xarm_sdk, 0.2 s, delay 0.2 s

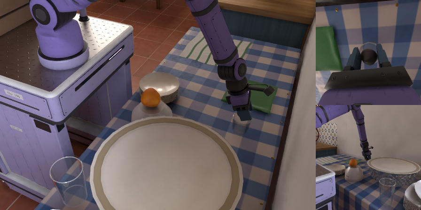R 940 24 92, 41 6 -91, 14 -99 0, 41. Camera 999 -835 821, -33 68 -65, 90 43 0
arm.set_servo_cartesian([940.2, 24.2, 92.2, -179.8, -24.4, 7.7])
arm.set_gripper_position(373)

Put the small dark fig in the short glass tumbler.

arm.set_servo_cartesian([939.8, 24.4, 88.9, -179.8, -24.4, 7.7])
arm.set_gripper_position(693)
